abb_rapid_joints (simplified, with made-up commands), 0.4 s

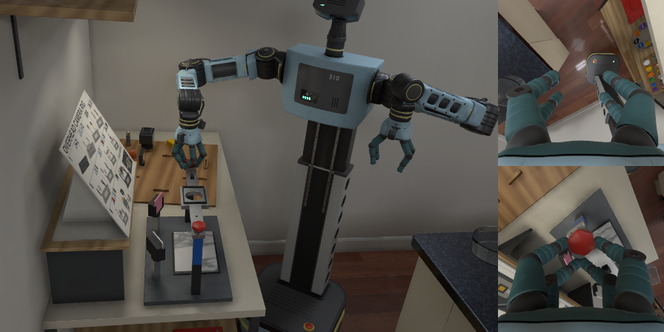R joints 66 61 -67 100 -101 93 127, 482 -303 253, 0 1 -100, 1 100 1, 30, tips 18 -22 130, 19 24 131, -19 4 130, -19 -6 130. L joints 82 79 -61 126 -78 108 -41, 361 300 400, 0 0 -100, 0 -100 0, 60, tips 19 38 131, 19 -38 131, -19 -37 131, -19 38 131. Torso joints 830. Base. Camera 1647 449 978, -81 -37 -46, -45 89 9
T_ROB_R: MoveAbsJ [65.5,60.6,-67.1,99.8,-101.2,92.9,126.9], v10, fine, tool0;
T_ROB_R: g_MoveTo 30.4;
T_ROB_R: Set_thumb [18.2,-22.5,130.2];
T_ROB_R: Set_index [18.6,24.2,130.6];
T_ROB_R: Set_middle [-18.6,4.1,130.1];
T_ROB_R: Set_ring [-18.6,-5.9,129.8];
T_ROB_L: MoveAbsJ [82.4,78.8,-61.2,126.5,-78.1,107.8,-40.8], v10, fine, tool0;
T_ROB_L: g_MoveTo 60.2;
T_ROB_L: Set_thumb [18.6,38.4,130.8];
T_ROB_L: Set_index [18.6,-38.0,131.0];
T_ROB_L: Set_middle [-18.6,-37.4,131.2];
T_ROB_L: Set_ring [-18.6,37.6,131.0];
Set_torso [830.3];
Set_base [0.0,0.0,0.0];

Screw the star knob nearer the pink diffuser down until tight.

T_ROB_R: MoveAbsJ [64.8,61.1,-66.0,99.7,-101.4,93.6,145.4], v20, fine, tool0;
T_ROB_R: g_MoveTo 15.5;
T_ROB_R: Set_thumb [18.1,-3.9,123.8];
T_ROB_R: Set_index [17.6,-4.8,118.6];
T_ROB_R: Set_middle [-18.6,-21.5,113.2];
T_ROB_R: Set_ring [-18.6,18.7,114.0];
T_ROB_L: MoveAbsJ [82.4,78.9,-61.2,126.5,-78.1,107.8,-40.9], v10, fine, tool0;
T_ROB_L: g_MoveTo 60.3;
T_ROB_L: Set_thumb [18.6,38.7,130.8];
T_ROB_L: Set_index [18.6,-37.3,130.5];
T_ROB_L: Set_middle [-18.6,-37.7,131.2];
T_ROB_L: Set_ring [-18.6,38.0,131.0];
Set_base [0.2,0.1,0.0];
